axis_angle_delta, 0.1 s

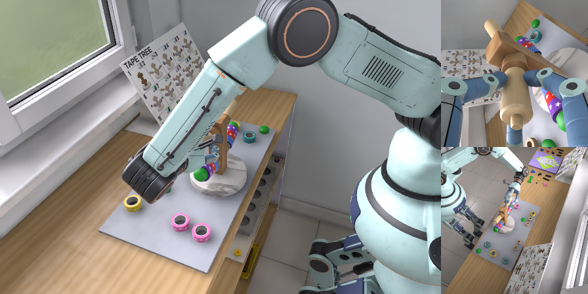R 441 102 206, 3 -94 -35, -11 35 -93, 22, tips 0 -18 145, 17 10 146, -16 10 145. Base. Camera 147 674 708, 31 -71 -63, -92 -40 -1

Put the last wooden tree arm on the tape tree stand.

position: 0.0 -1.0 -0.3; rotation: 0.60 -0.30 0.74 0.1; gripper: 1.9; thumb: 0.0 2.8 -1.8; index: -3.6 -2.2 -3.1; middle: 3.6 -1.9 -2.9
